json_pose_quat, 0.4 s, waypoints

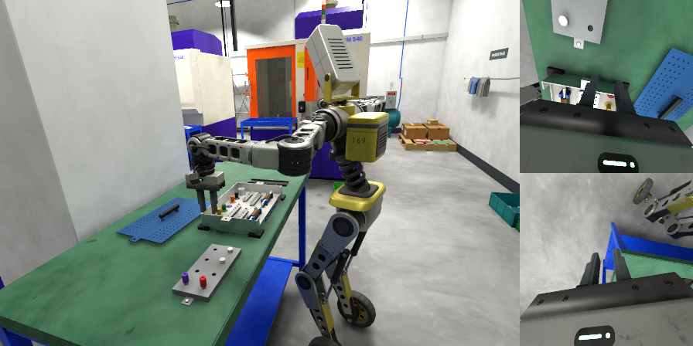R 300 -385 147, 0 0 -100, -68 73 0, 24. L 239 556 112, 1 -1 -100, 95 32 1, 30. Base. Camera -376 1051 478, 60 -74 -32, -79 -61 -5
{"right": {"position": [0.300, -0.385, 0.147], "rotation": [0.001, -0.366, 0.931, 0.001], "gripper": 0.024}, "left": {"position": [0.239, 0.556, 0.112], "rotation": [0.005, 0.583, 0.812, 0.000], "gripper": 0.030}, "base": [0.000, 0.000, 0.000]}

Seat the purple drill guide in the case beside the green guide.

{"left": {"position": [0.160, 0.686, 0.109], "rotation": [0.003, 0.583, 0.812, 0.002]}}
